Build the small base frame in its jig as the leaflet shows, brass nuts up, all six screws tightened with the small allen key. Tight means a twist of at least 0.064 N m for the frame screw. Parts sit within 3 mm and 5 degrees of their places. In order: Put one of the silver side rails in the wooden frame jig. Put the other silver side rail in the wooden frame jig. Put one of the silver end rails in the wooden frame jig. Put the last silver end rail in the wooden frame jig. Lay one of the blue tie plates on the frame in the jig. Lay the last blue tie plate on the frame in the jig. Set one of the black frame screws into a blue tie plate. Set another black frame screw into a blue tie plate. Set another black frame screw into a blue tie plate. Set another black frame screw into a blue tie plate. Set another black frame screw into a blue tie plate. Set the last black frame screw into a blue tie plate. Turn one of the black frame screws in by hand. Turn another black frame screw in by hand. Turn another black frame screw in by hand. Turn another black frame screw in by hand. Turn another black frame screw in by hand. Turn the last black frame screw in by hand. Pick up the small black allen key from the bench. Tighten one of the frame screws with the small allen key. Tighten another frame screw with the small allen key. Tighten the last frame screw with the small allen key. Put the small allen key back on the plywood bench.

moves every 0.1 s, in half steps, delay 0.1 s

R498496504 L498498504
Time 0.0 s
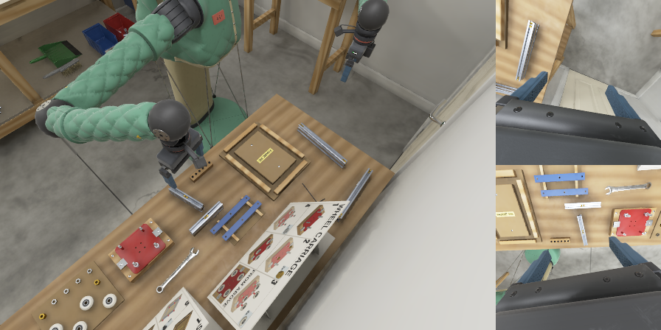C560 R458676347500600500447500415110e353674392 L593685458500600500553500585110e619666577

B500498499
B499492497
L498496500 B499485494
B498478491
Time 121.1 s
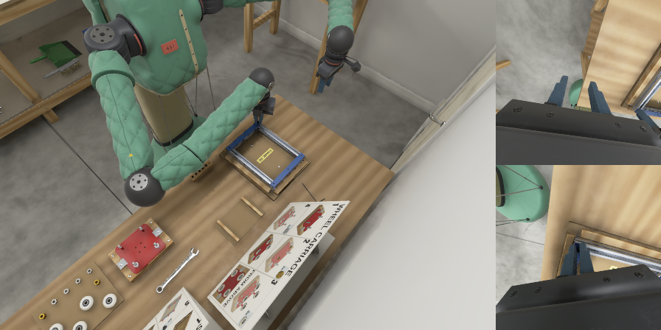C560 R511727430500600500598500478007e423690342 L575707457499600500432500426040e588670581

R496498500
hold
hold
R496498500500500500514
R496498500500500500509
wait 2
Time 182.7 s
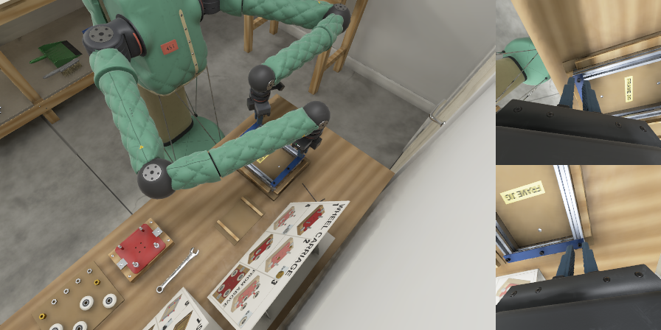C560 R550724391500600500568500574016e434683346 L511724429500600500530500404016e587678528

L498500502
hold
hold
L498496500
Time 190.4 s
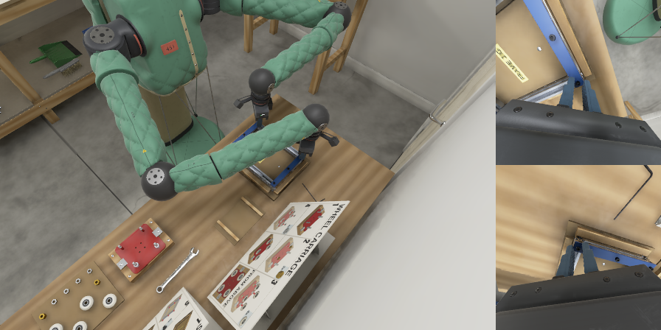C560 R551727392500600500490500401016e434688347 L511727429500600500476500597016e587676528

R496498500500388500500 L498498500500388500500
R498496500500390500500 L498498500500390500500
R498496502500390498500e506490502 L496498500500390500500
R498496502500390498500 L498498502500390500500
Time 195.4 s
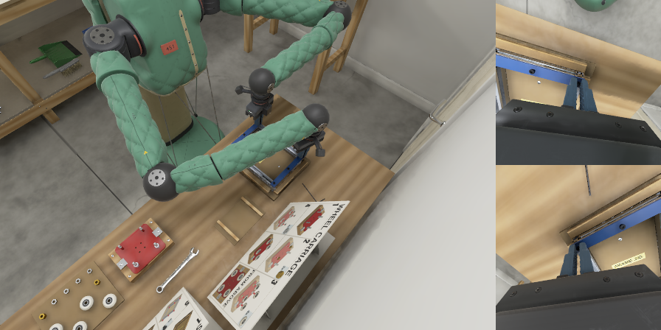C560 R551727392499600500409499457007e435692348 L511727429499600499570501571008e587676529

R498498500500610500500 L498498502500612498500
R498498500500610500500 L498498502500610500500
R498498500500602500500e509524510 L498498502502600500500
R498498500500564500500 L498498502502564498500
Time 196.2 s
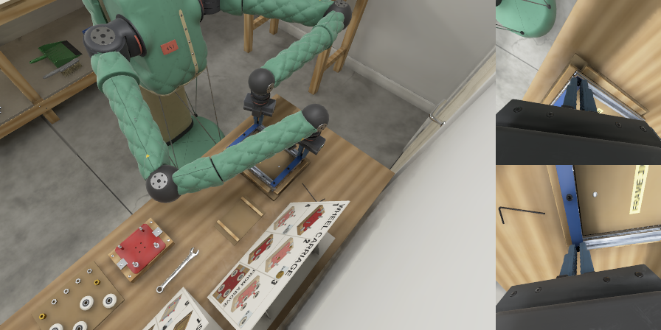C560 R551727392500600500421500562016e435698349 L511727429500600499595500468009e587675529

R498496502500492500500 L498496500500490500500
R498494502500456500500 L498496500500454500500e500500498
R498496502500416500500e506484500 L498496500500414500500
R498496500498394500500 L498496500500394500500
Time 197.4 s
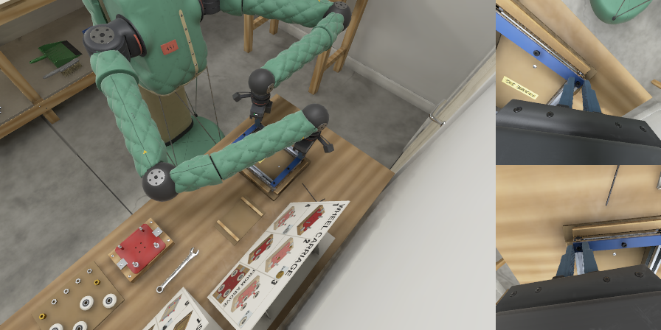C560 R551728392500600500451500413016e434690347 L511727429500600500517500599017e587676528

R498498502500390500500e510490503 L496498502498390500500
R498498500500392500500 L498498502500392500500e500508502
R498496500500392500500 L498498502500392500500
R498496502500388500500 L498496500500388500500
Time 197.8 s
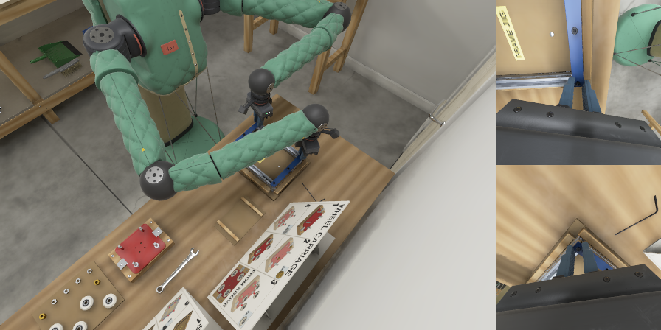C560 R551728392500600500529500404016e434686346 L511727429500600500440500580017e587677529

R498498502500390500500 L496498500500390500500e500506498
R498496500500390500500 L498498500500390500500
R498496500500388500500e504496502 L498498500500388500500
R498496502500388498500 L498498500500388500500
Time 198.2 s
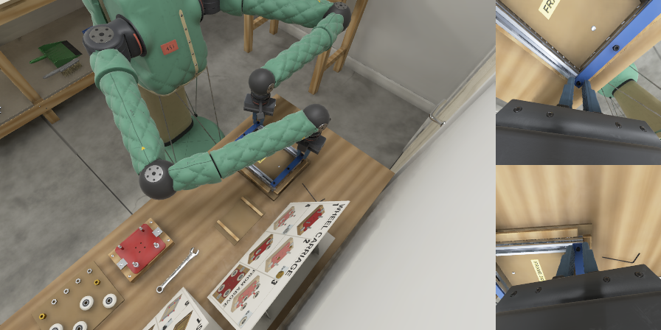C560 R551728392500600500589500454016e434685346 L511727429500600500401500513017e587677529

R498496502500390498500 L498496500500390500500
R496498500498388500500e504496502 L498496500500388500500
R498498500498388500500 L498496500500388498500
R498496502500390500500 L498498500502390498500e500508496
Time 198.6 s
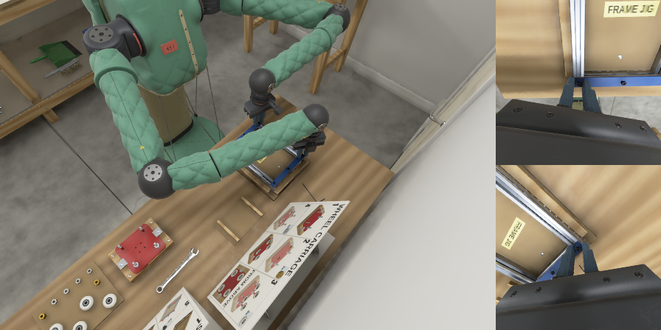C560 R551727392500600500594500533016e434683346 L511727429499600500422499437017e587679529

R498496502500390500500 L496498500500390500500
R498496500500390500500e504494502 L498498500500388500500
R498498500500396500500 L498498502500396500500e500506500
R498496500500432500500 L498498502500434500500
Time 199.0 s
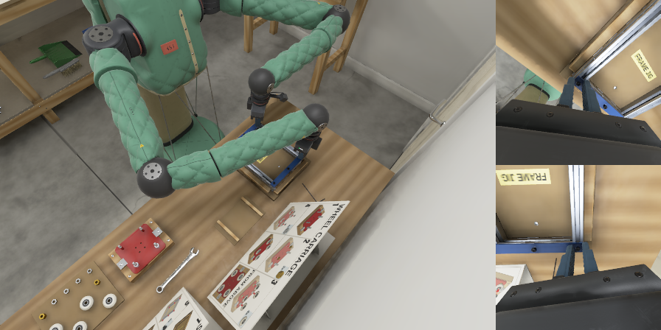C560 R551728392500600500542500591016e434681346 L511727429500600500491500400017e587680528

L498496500500476500500
hold
hold
R498496500500500500490 L496498502500500500490
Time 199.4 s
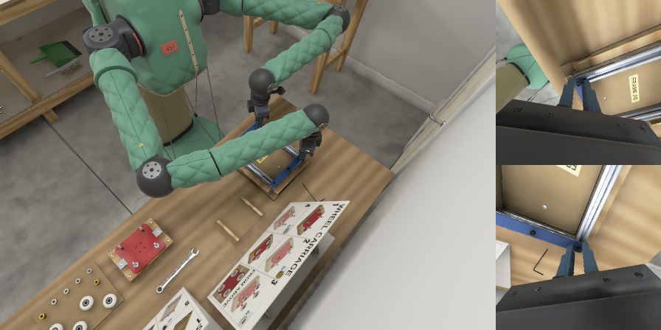C560 R551727392500600500514500599016e434680345 L511727429500600500521500402017e587679528

hold
hold
R498498502
hold
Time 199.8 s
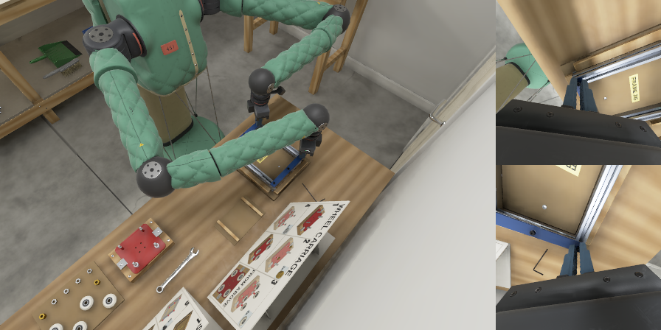C560 R551727392500600500513500599007e434680346 L511727429500600500521500402008e587679529

hold
L498498500500500500497
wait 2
R498498500500544500500 L498498502500544500500
R498498500500590500500 L498498502500590500500
R498498500500610500500e504514504 L498498500500610500500
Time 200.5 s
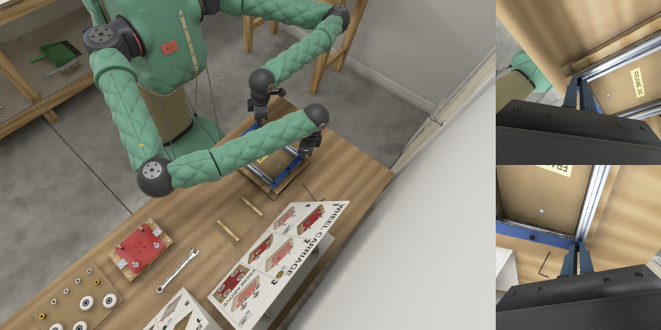C560 R551727392500600500534500594007e434680346 L511727429500600500500500400007e587679529

R498498500500610498500 L498498502500612498500
R498498502500610498500 L498498502500610498500
R498498502500610500500e508514506 L498498502500610500500e500496500
R498498502500610500500 L498498502500610500500
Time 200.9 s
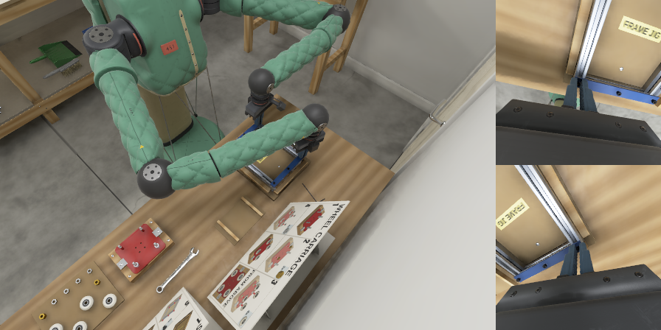C560 R551727392500600500592500540007e434682346 L511727429500600500428500431007e587679528

R498498502500610500500 L498498502500608500500
R498498502500608500500e506516506 L498498502500608500500
R498498502500610500500 L498498502500610500500
R498498502500610500500e506516506 L498498502500610500500
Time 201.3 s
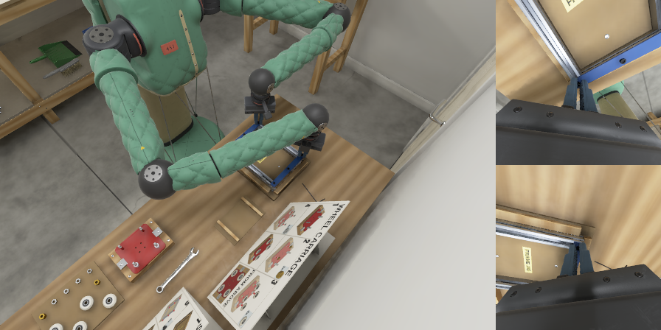C560 R551727392500600500593500463007e434684346 L511727429500600500400500504007e587678529

R498498500502610500500 L498498500500612500500
R498498500502610500500e508514506 L498498500500610500500
R498498500500612500500 L498498502500610498500e500498498
R500498500500610500500 L498498502500608498500
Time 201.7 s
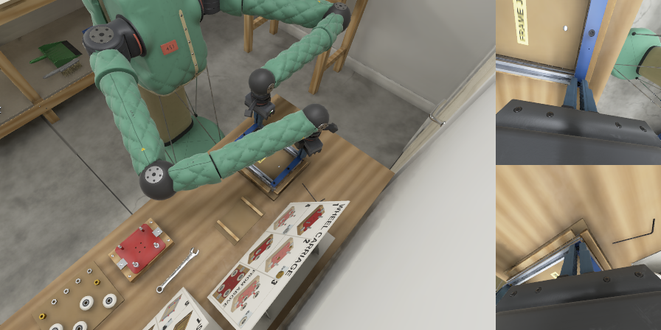C560 R551727392500600500536500407007e434686346 L511728429500600500434500575007e587677529

R498498500500608500500 L498498502500610500500
R498498500500610500500 L498498502502612500500
R500498500500612500500e506518508 L498498502502612500500e502498496
R498498500500610500500 L498498502500608500500
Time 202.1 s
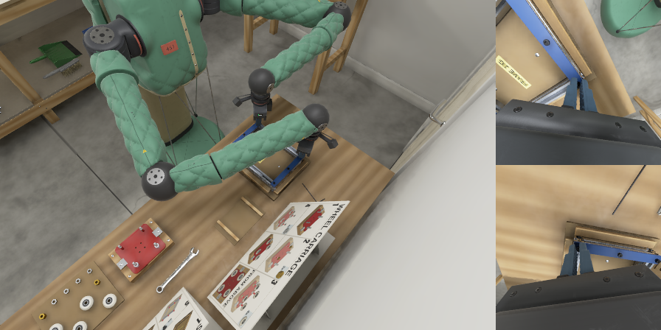C560 R551727392500600500459500409007e434689347 L511728429500600500508500600007e587676529

R498498500500610498500 L498498502500610500500
R498498500498612498500e508520508 L498496502500612500500
R498498500500610500500 L498496502502610498500
R498498500500610500500 L498496502502610498500e500500496
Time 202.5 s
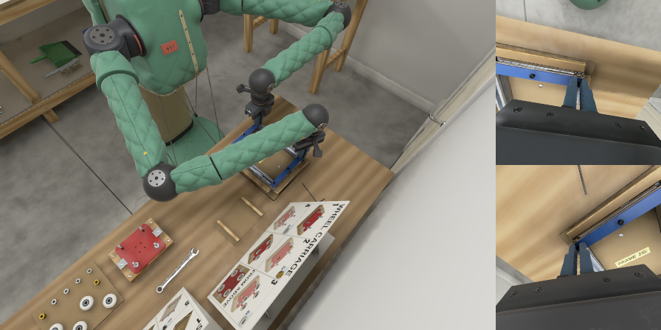C560 R551727392500600500406500466007e435692347 L511728429499600499577501564007e587676529

R498498500500612500500 L498496502500612500500
R498498500500610500500e511520509 L498496502500610500500
R498498500500602500500 L498498502500602498500e500500498
R498498500500566500500 L498498502502566498500
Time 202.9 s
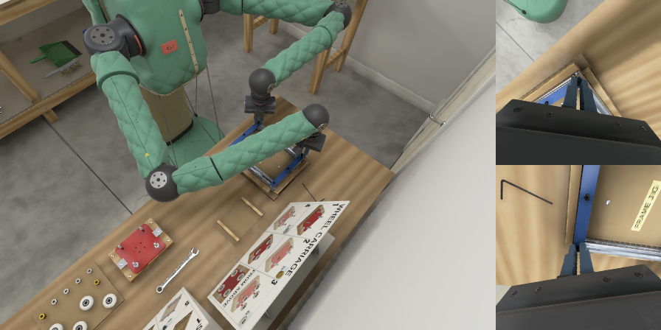C560 R551727392500600500410500544007e435696348 L511728429500600499599500489007e587675529

R498498500500526500509 L498496502502528500509
hold
R498498500498500500500
hold
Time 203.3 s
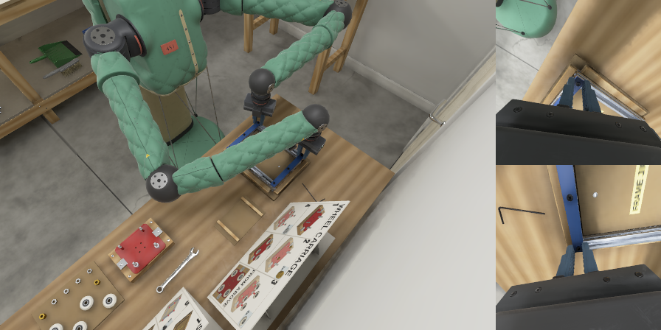C560 R551728392500600500421500561016e435697349 L511728429500600500595500468016e587674529

R498496502500492500500 L498498500500492498500
R498496502500454500500 L498498500500454500500
R498496502500414498500 L496498500500414500500
R498496500500394498500e502484498 L498498500500394500500e500506498
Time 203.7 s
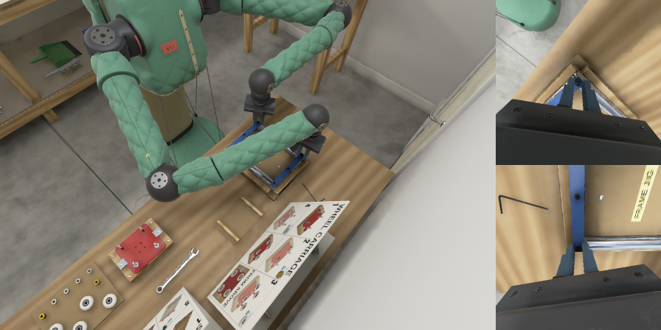C560 R551727392500600500410500543016e435696349 L511728429500600500600500490016e587675529

R496498500500390500500 L498496500500390500500
R496496500500390500500 L498496500500390500500
R498498502500392500500e504488500 L496498500500390500500
R498496500500390500500 L498498500500390500500
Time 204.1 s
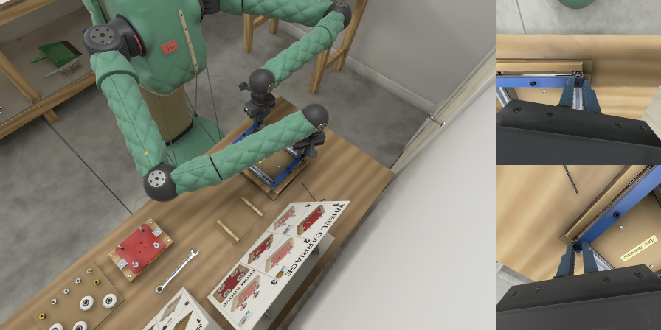C560 R551728392500600500406500465016e435693348 L511728429500600500576500565016e587675529

R498496500500390500500 L498496502500390500500e500504500
R498498500500388500500 L498498502500388500500
R498496500500388500500e506490502 L496496500500388500500
R498496500500390500500 L496498500500390500500
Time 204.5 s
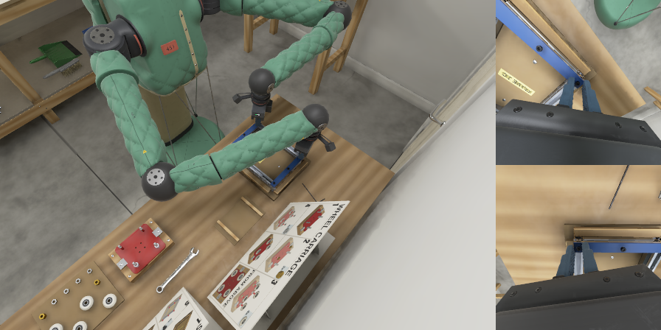C560 R551728392500600500461500408016e434690347 L511728429500600500506500600016e587675529

R498496500500390500500 L498498500500390500500
R498498502500390500500e506490502 L498498500500390500500
R498498502498390500500 L498496500500390500500
R498496500498390500500 L496498500500390500500e500504498
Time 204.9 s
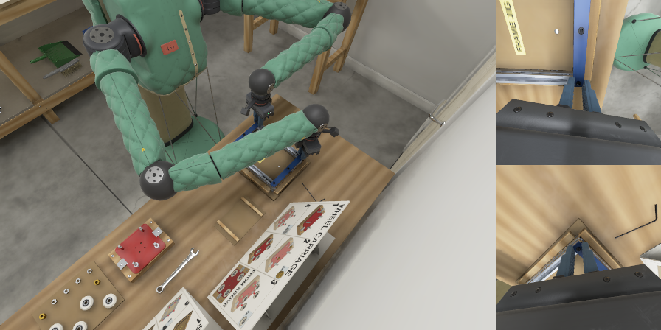C560 R551728392500600500538500407016e434687346 L511727429500600500433500574016e587677529

R498496500500388500500 L498498502500388500500
R498496500500392500500e504492502 L498496502500392500500
R498496502500390500500 L498496500500390500500
R496496502500390500500 L496498500500390500500
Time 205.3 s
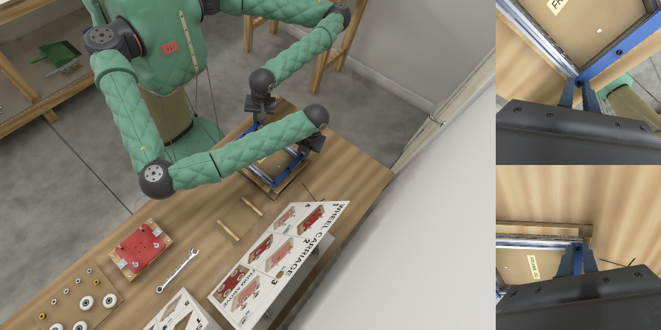C560 R551727392500600500593500464016e434684346 L511727429499600500400499503016e587677529

R496500502500390500500 L498500500500388500500
R498498500500390500500e504494502 L498498500500390500500
R498496500500390500500 L498496500502390500500
R498494500500388500500 L498496500502388500500
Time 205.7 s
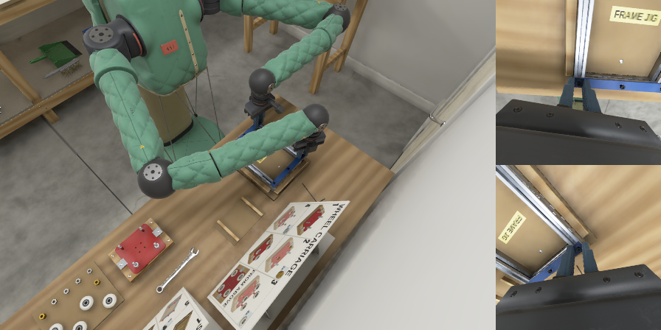C560 R551728392500600500591500542016e434682346 L511728429499600500429499429016e587678529

R498498502500390500500 L498498500500390498500e500506498
R498498502500390500500 L498498500500392498500
R498496500500398500500e508494504 L498496502500398500500
R498496500500434500500 L498496500500434500500
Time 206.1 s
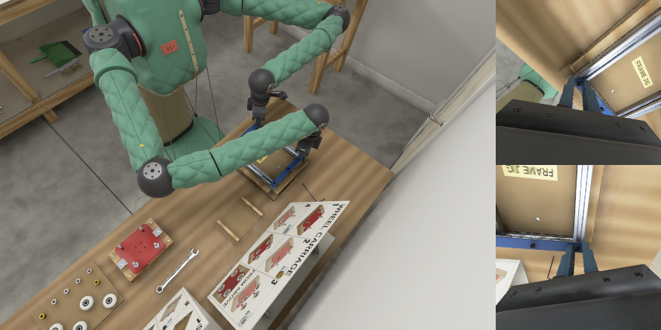C560 R551728392500600500533500595016e434681346 L511727429500600500501500400016e587679528

R498496500500476498500 L498498500500474500500
L496498500
R498496500500500500500
hold
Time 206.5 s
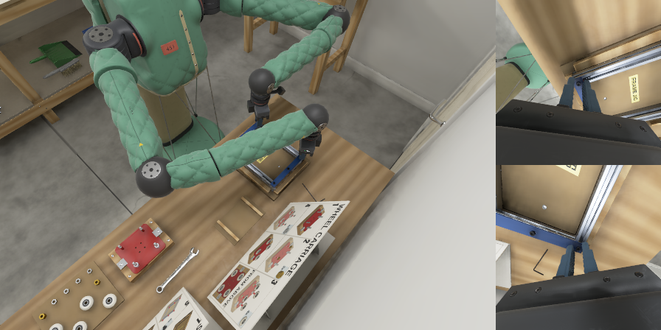C560 R551727392500600500514500599016e434680345 L511727429500600500521500402016e587680528

R498498502500500500491 L498498500500502500490
hold
hold
R498496500
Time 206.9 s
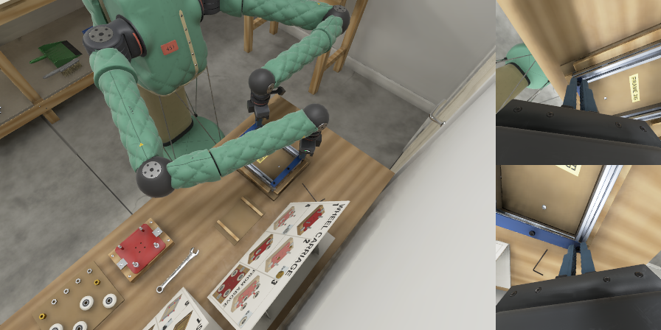C560 R551728392500600500514500599008e434680345 L511727429500600500521500402008e587680528

hold
hold
R498496500500544500497 L498498502500544500500
R498496500500590500500 L498498502500588500500
R498496500500610500500e508514506 L498498502500608500500e500494500
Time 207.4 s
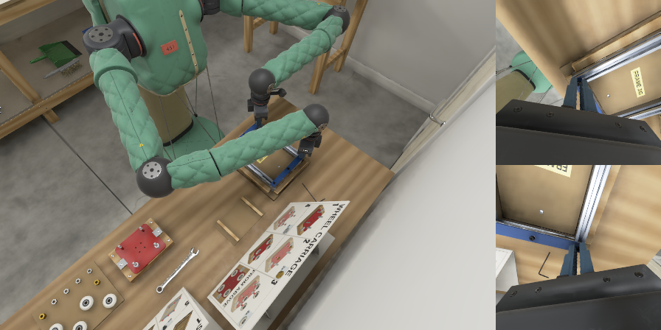C560 R551728392500600500534500594007e434680346 L511727429500600500500500400008e587680528

R498496500500610500500 L498498502500612500500
R498496500500612498500 L498498502500612498500
R498498500500612500500e508514506 L498498502500612498500
R498496500500610500500 L498498502500612500500
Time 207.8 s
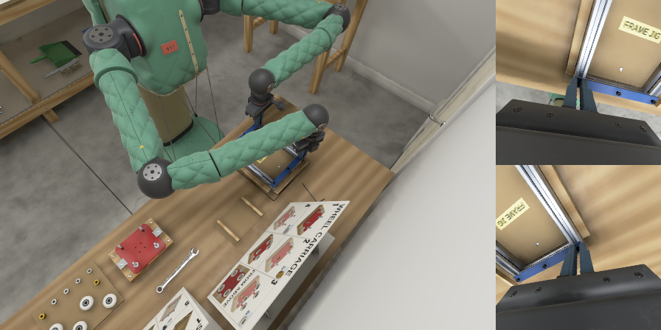C560 R551728392500600500591500541007e434682346 L511728429500600500428500430008e587678529

R498496502500612500500 L498498502500612500500
R498496502500612500500e508514506 L498498502500610500500
R498496500500610500500 L498498502500610498500e500494498
R498496500500610500500 L498498502500610500500
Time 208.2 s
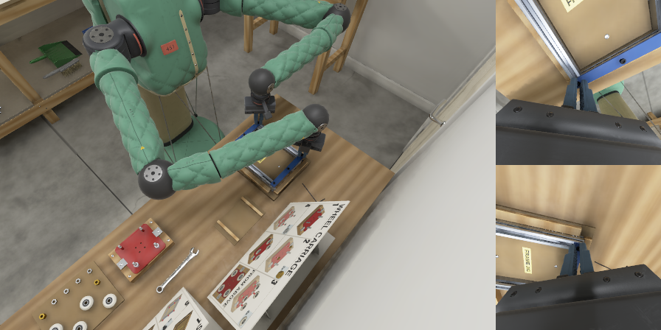C560 R551728392500600500592500462007e434684346 L511728429500600500400500504008e587678529

R498496500500608500500 L498498502500608500500
R498496500500610500500e510514507 L498496502500610500500
R498496500500612500500 L498496502500612498500
R498496500500612500500 L498498502500612498500
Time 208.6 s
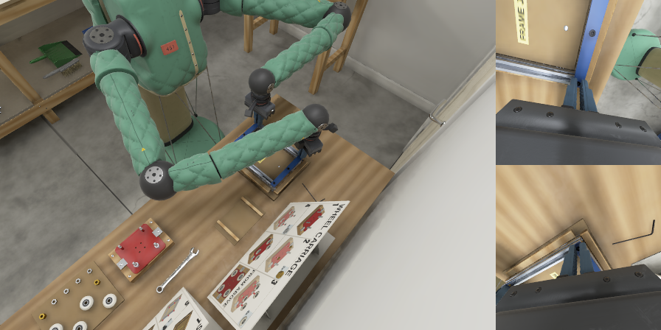C560 R551727392500600500537500407007e434686346 L511727429500600499433500575008e587677529

R498498500500610500500e510516507 L498498502502610500500
R498498500500610500500 L498496502502610500500
R498496500500610500500 L498496502500610500500e498498496
R498496500500610500500 L498496502500610500500
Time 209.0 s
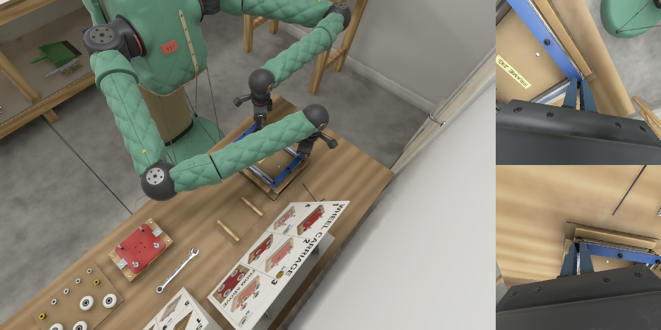C560 R551728392500600500459500409007e434689347 L511728429500600500508500600008e587676529

R498496502500612500500e508518508 L498496502500610500500
R498496502500610500500 L498496502500610500500
R498496500500610500500 L498496502500612498500
R498498500500612500500e508520508 L498498502500612498500e498498498
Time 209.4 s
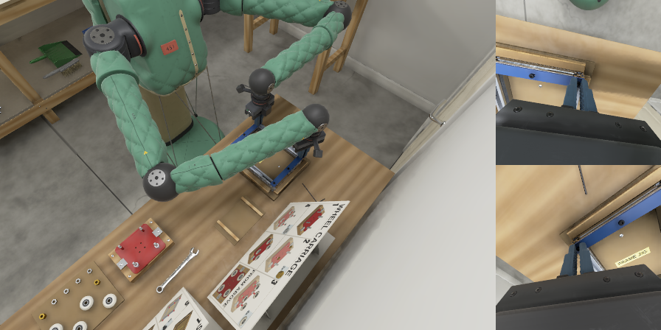C560 R551727392500600500406500467007e435692347 L511728429499600499577501563008e587676529

R498496500500610500500 L498498502502610500500
R498496500500612500500 L498496502502612500500
R498496500498602500500 L498496502500602498500
R498496500498566500500 L498496502500566498500
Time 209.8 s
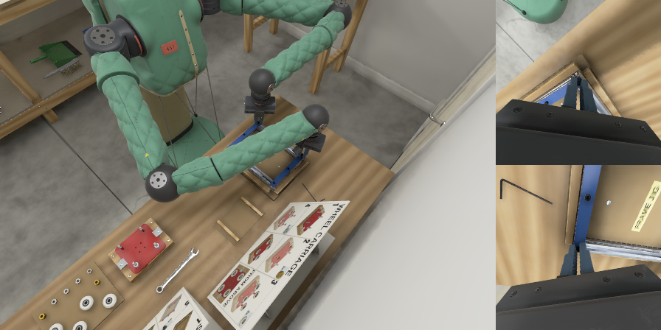C560 R551728392500600501411500545007e435696348 L511728429500600500599500488008e587675529

R498496502500524500509 L498496502500524500509
hold
hold
hold
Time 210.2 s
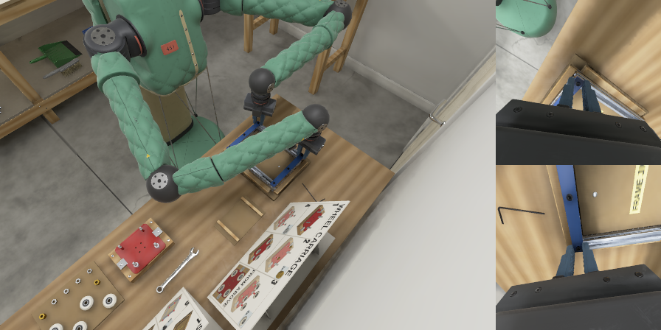C560 R551728392500600500421499561016e435698349 L511727429500600499595500469017e587675529

R498498500500492498500e504496502 L498498500502494500500
R498498500500456498500e504490500 L498498500502464500500
R498496500500416500500 L496498500500432500500
R498498500498394500500 L496498500500416500500e500502498
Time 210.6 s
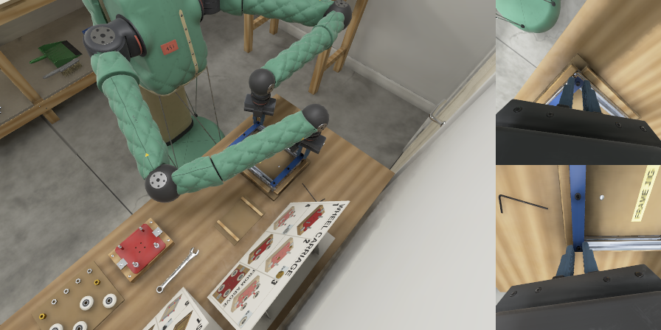C560 R551728392500600500410500543016e435696348 L511728429500600500599500486017e587675529

R498496500500388500500 L498496500500412500500
R496496502500388500500e504484500 L498496500500410498500
R498496500500390500500 L498498500500412500500
R498496500500392500500 L498498500500414500500
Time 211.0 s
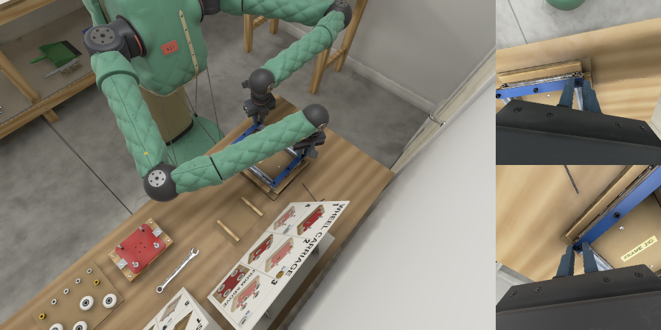C560 R551727392500600500407500464016e435692348 L511727429500600500587500549017e587674528

R496500500500392500500 L498498502500414500500
R498496500500388500500e504486500 L498496500500410500500
R498496500500388500500 L498496500500410500500
R498494502500390500500 L496498500500412500500
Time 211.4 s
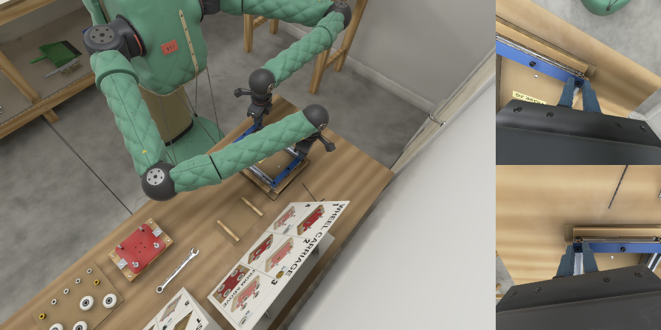C560 R551728392500600500460500408016e434689347 L511728429500600500541500591017e587675529

R496498502500390500500 L496498502500412500500
R498498500500390500500e506490502 L498498500500412500500
R498498500500390500500 L498498500500412500500e498504496
R498496502500388500500 L498498500500410500500
